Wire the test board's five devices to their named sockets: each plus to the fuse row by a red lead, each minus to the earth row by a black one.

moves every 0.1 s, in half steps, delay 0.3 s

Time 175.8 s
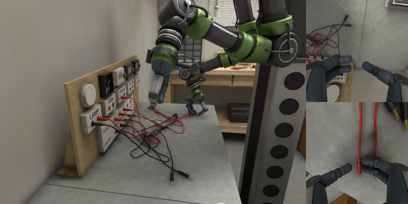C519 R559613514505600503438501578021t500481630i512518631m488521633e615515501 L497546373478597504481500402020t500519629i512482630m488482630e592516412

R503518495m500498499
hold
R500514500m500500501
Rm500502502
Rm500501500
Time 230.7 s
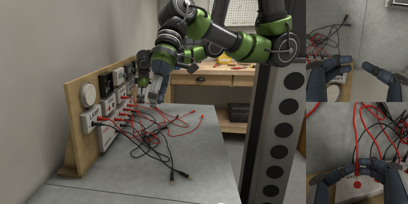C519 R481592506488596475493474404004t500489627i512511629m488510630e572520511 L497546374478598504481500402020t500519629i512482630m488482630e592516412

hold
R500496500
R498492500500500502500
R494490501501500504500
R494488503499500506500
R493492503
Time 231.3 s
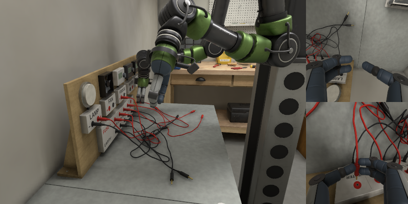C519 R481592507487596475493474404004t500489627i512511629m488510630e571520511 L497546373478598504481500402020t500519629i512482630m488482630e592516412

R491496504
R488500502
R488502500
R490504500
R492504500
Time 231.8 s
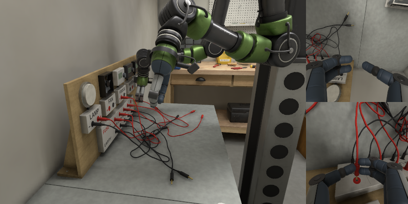C519 R478591507485596475494474404004t500489627i512511630m488510630e571520511 L497546373478597504481500402020t500519629i512482630m488482630e592516412

R494502499
R494502501
R494500501
R493500503
R492498502
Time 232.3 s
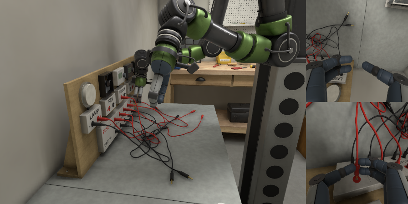C519 R476592507485596475494474404004t500489627i512511630m488510630e569520511 L497546373478597504481500402020t500519629i512482630m488482630e592516412

R492498502
R492498502
R502498500
hold
hold
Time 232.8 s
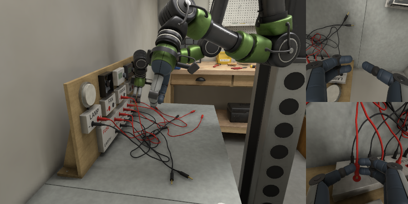C519 R475592507485596475494474404004t500489627i512511630m488510630e567520511 L497546373478597504481500402020t500519629i512482630m488482630e592516412

hold
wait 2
Rt500511493i500491495m500490494
R496498503t500514490i500488493m500487492
R493498503502502500500t500515489i500487493m500486492
R489498504502502502500
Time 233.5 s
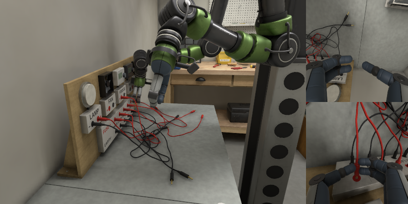C519 R475592507485596475494474404004t500489627i512511630m488510630e568520511 L497546373478597504481500402020t500519629i512482630m488482630e592516412

R484496503t500514491
R484498503501500504500t500511494i500490494m500488493
R482498503t500508496i500491496m500489494
R480498504t500506497i500493496m500491495
R476496505501502504500t500504499i500495497m500493496
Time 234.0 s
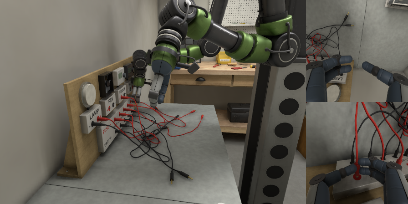C519 R474592508484596476493475403002t500491626i512510630m488510631e566519510 L497546373478597504481500402020t500519629i512482630m488482630e592516412

R473498505t500501500i500497498m500495497
R473498505t500500501i500497499m500496498
R474500505i500497499
hold
hold
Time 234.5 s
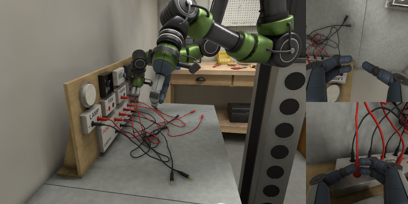C519 R472591508482596477493475403004t500490627i512511630m488510631e565519510 L498546373478597505481500402020t500519629i512482630m488482630e592516412

hold
R496502503i500496499m500497499
R502502502t500501500i500499500m500499500
R504502499t500499500i500501500m500501500
R504500501t500498500i500502500m500502500
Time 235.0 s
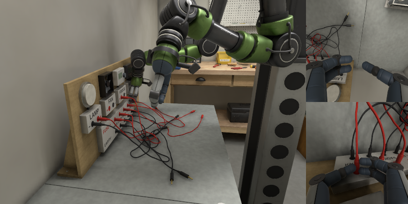C519 R471591508482596477493475403005t500489627i512512631m488510631e564519510 L498546373478597505481500402020t500519629i512482630m488482630e592516412

R511486504t500496500i500503500m500503500
R522470508500502500500t500495500i500504500m500505500
R541458512500514498500t500495501i500504500m500507500
R558458517502532498500t500496502i500502500m500505500
R569466521503552495500
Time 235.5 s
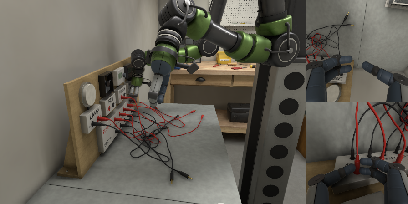C519 R471590509482596477493475403010t500487627i512515631m488512631e566519511 L497546374478598504481500402020t500519629i512482630m488482630e592516412

R578476522503568493500t500498501
R580486523502578491500
R581492521500582492500
R587500518500582498500
R590504515497582505500
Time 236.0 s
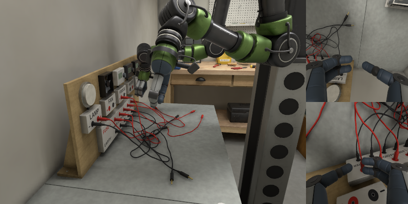C519 R483583512478596484465477409019t500482629i512518631m488518631e576521511 L497546373478597504481500402020t500519629i512482630m488482630e592516412

R593510509494580511500
R592512503489580514500
R588518493486580513500
R581522488483582509500
R574524484482582503500
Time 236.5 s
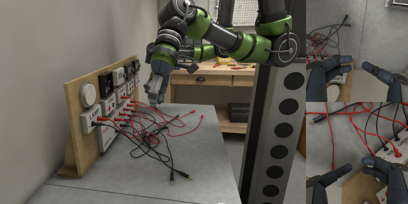C519 R500584516471596496422474443020t500481629i512518631m488518631e591521512 L497546373478598504481500402020t500519629i512482630m488482630e592516412

R570528482481582498500
R565530479482580489500
R563536478482580483500
R557538477483576477500
R551542478485570474500
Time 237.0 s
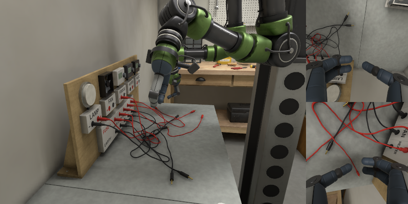C519 R516588513467594504406467498020t500481629i512518631m488518631e604519512 L497546374478597504481500402020t500519629i512482630m488482630e592516412

R543540480487560474500
R533534483489548476500
R522522488493532483500
R511512494496516491500
hold
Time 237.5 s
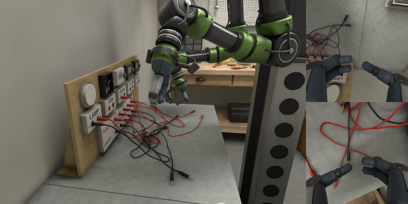C519 R527596509485599506413484547020t500481629i512518631m488518631e603519511 L497546374478597504481500402020t500519629i512482630m488482630e592516412

hold
hold
R506514511499498496500
R510530522498496490500
R517548535497494486500
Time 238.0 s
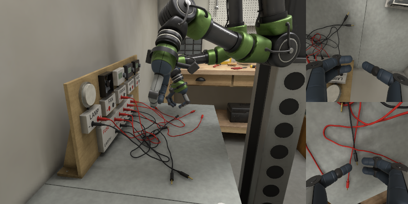C519 R529599508491600505417490556020t500481629i512518631m488518631e602519511 L497546374478597504481500402020t500519629i512482630m488482630e592516412

R518558541499492484500
R517560537499492482500
R511556526499494482500
R507546515
R503536507
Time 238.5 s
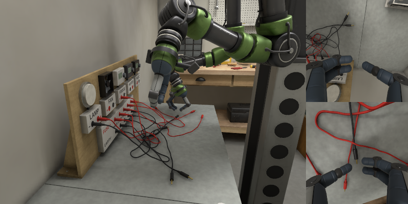C519 R532608514500600503415498552020t500481629i512518631m488518631e596520510 L497546374478597504481500402020t500519629i512482630m488482630e592516412

R502522502
R502512498
R498504490500498500500
R495502483
R490502478
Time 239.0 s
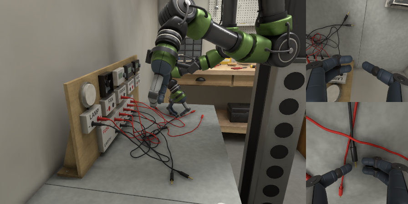C519 R533615516505600503414503551020t500481629i512518630m488518631e590521511 L497546374478597504481500402020t500519629i512482630m488482630e592516412

R489502476
R489502474t500499501
R489502474i500501501
R489502474
R489502476
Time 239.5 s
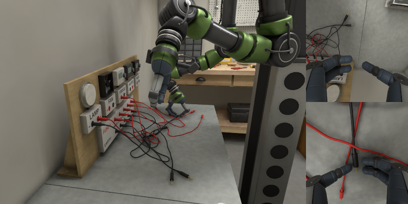C519 R531615512505600503414503550019t500481629i512517630m488518631e589521511 L497546374478597504481500402020t500519629i512482630m488482630e592516412

R492506479i500502501
R495508485
Rt500498502
R499508494
Ri500502502
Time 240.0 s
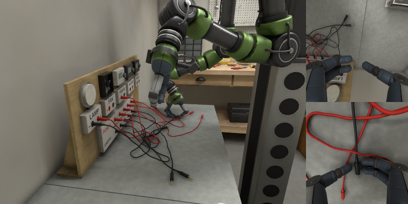C519 R529615508506600503414503550019t500482629i512518630m488518631e587521512 L497546374478597504481500402020t500519629i512482630m488482630e592516412

hold
R500508498
Rt500497503
Rt500503502i500496502m500495500
Rt500504501i500496501
Ri500496501m500495500
Rt500504501i500495501m500495500
Rt500504501m500495500
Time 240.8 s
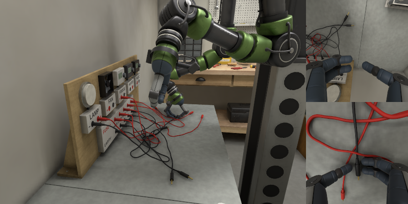C519 R529615507506600502414504550016t500483629i512516630m488516631e587521512 L497546373478597504481500402020t500519629i512482630m488482630e592516412

Rt500504501i500496501m500498500
Rt500498501i500495501m500500499
Rt500501499i500499499m500497498
Rt500506497i500496498m500494497
Rt500510495i500494497m500491496
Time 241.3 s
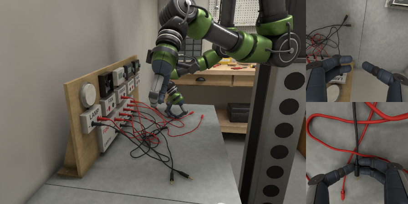C519 R528615507505600502414504550007t500487629i512511631m488511631e587521512 L497546373478597505481500402020t500519629i512482630m488482630e592516412

Rt500510495i500493497m500491496
hold
hold
R504492499
R502478500
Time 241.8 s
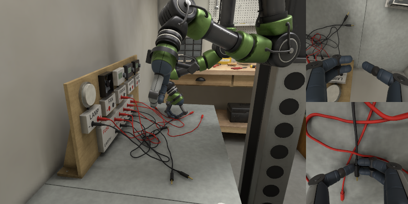C519 R528615507505600502414503550004t500488627i512509629m488510630e587521512 L497546373478597504481500402020t500519629i512482630m488482630e592516412

R498460500502488508500
R492444502504474520500
R488434500504454530500
R484430499504440534500
R475432499506430533500
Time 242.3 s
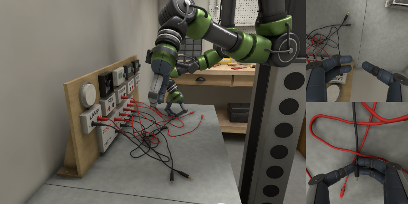C519 R528610507502600503411500546004t500489627i512510630m488510631e591521512 L497546374478598504481500402020t500519629i512482630m488482630e592516412

R470434502510424531500
R464438501511422526500
R460442502512420520500
R455448500515420515500
R453450499516418509500
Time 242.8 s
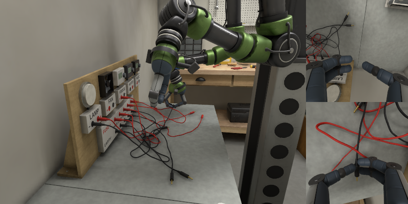C519 R522597507477597503403477500004t500489627i512510630m488510631e601520513 L497546373478597504481500402020t500519629i512482630m488482630e592516412

R449452500519418504500
R445454498520418500500
R441454499522420496500
R438452498522420490500
R435450498523422483500
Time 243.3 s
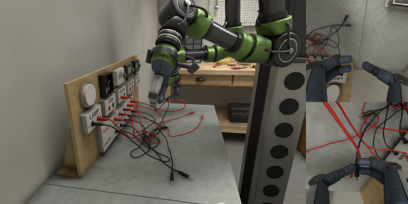C519 R512587507471596498420474445004t500489627i512510630m488510631e598520515 L497546374478597504481500402020t500519629i512482630m488482630e592516412

R428448498522422477500
R420448499519424470500
R414452500516428466500
R415468502511442471500
R422486505507458482500
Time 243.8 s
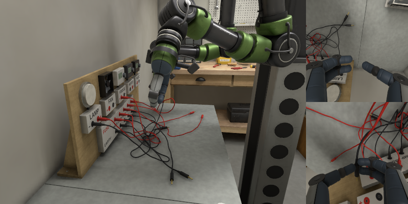C519 R498577507483599499460492409004t500489627i512510630m488510631e584521512 L497546373478597504481500402020t500519629i512482630m488482630e592516412

R438506506502476491500
R456516506
R476514505500496500500
hold
hold
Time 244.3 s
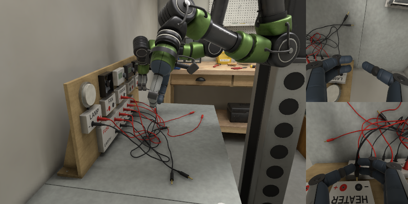C519 R483574508497600501487500401004t500489627i512510630m488510631e567519508 L497546373478598504481500402020t500519629i512482630m488482630e592516412

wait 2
R500498500500498502500
R498494500500496500500
R494490501500494500500
R492488502498492500500
R490490502
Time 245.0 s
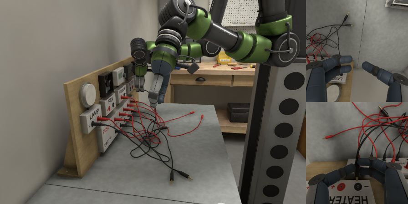C519 R481575508496600501488500401004t500489627i512510630m488510631e566519508 L497546373478597504481500402020t500519629i512482630m488482630e592516412

R490494502
R490498502
R490502502
R490504502
R490506502
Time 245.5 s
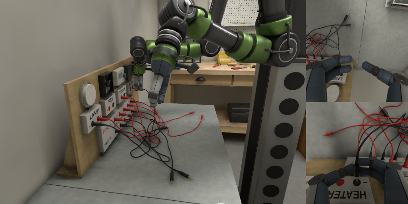C519 R479574508496600500492500400004t500489627i512510630m488510631e565519508 L497546373478597504481500402020t500519629i512482630m488482630e592516412

R493504503
R494504503
R494500503
R494500501
R492498502
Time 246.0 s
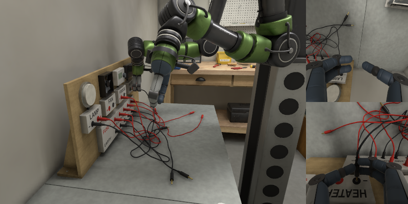C519 R477575508496600500492500400004t500489627i512510630m488510631e563519508 L497546373478597504481500402020t500519629i512482630m488482630e592516412

R490498502
R502498500
hold
hold
hold
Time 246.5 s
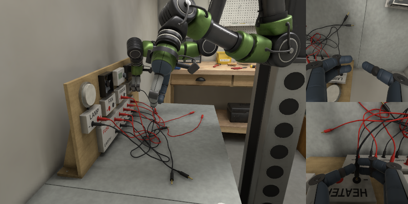C519 R476575509496600500492500400004t500489627i512510630m488510631e561518507 L497546373478597504481500402020t500519629i512482630m488482630e592516412

hold
hold
R502500502t500509495m500491495
R498500502t500514491i500488493m500487492
R494498503t500515489i500487492m500486491
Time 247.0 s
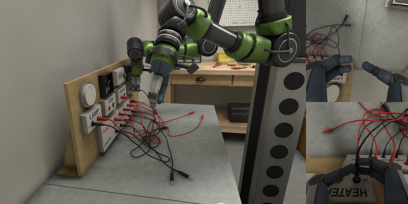C519 R476575508496600500492500400004t500489627i512510630m488510631e562518507 L497546373478597504481500402020t500519629i512482630m488482630e592516412

R488498502502500500500t500515489
R484496503t500515490
R482496503502500502500t500514491m500485491
R480496504501500504500
R482498503501500504500t500512492i500488493m500486492
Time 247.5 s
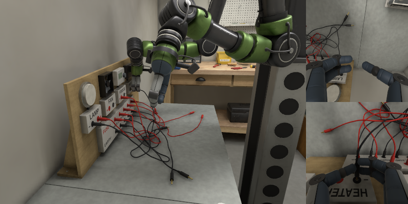C519 R476575509496600500492500400003t500490626i512510630m488510631e561518507 L497546373478597504481500402020t500519629i512482630m488482630e592516412

R478498504501500506500t500511493i500489493m500487492
R474498505
R471498506t500512492i500488493
R469498506
R469498506t500513492i500487493m500485491
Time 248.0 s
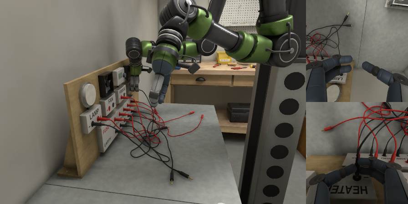C519 R474575509495600501492501400003t500490626i512510630m488510631e560518507 L498546373478597505481500402020t500519629i512482630m488482630e592516412

hold
hold
hold
R490500502t500511494i500489494m500487492
R500500500498500502500t500504498i500495497m500494495
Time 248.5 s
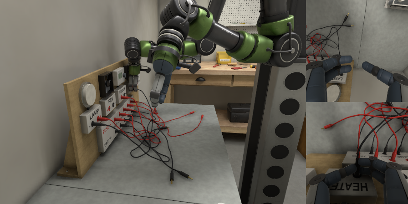C519 R473575509494600501492501400002t500491626i512510630m488510631e558517507 L498546373478597505481500402020t500519629i512482630m488482630e592516412

R502500502t500494503i500504500m500504499
R502498502t500490503i500508500m500508499
R508480498t500490504i500508501m500508500
R518460501500502500500m500505500
R537438511498516502500t500498501i500502500
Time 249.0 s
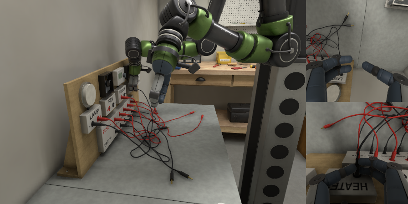C519 R473575509493600501492500400007t500488627i512512630m488512630e560518507 L497546373478597504481500402020t500519629i512482630m488482630e592516412

R557432532497532507500
R581450562493550516500
R598482587490562524500
R602532594490574524500
R592572586489582518500
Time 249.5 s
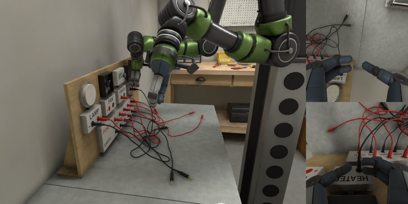C519 R478565512491600501482499402021t500480630i512518630m488518630e567519509 L497546373478597505481500402020t500519629i512482630m488482630e592516412

R579600572488588511500
R567612560489590504500
R550614547490588500500
R535614534493584495500
R520602519495572493500
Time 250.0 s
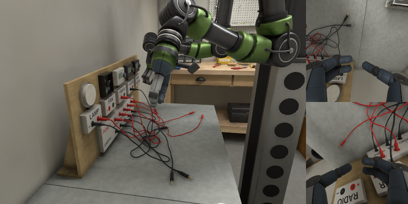C519 R496575529478598502435487425021t500480630i512518630m488518630e583521512 L497546374478597504481500402020t500519629i512482630m488482630e592516412

R512584508496560491500
R507554503498538492500
hold
hold
R502502500500502500500
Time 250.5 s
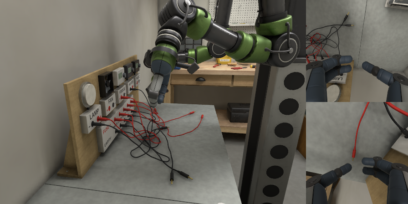C519 R502596534484598507406487469021t500480630i512518630m488518630e577521513 L497546374478597504481500402020t500519629i512482630m488482630e592516412

hold
hold
R500498500
hold
hold
